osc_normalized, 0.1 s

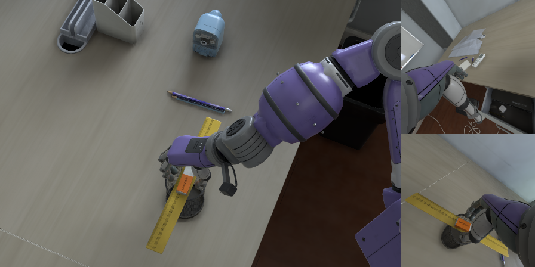R 397 -495 117, 3 3 -100, 71 -71 0, 42, tips 15 18 124, 24 75 126, 6 75 125, -10 40 66. L 480 -9 269, 0 0 -100, -100 0 0, 96, tips 15 12 123, 21 -106 124, 4 -106 125, -13 -107 122. Camera 616 14 1318, -21 -43 -88, -93 38 3

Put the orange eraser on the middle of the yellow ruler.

[0.000, 0.000, 0.006, 0.000, 0.000, 0.000, 0.09, 0.003, -0.018, 0.000, 0.000, 0.015, 0.000, 0.000, 0.015, 0.000, 0.000, 0.000, 0.000, 0.000, 0.000, 0.000, 0.000, 0.000, 0.000, -1.00, 0.000, 0.000, 0.000, 0.000, 0.000, 0.000, 0.000, 0.000, 0.000, 0.000, 0.000, 0.000]
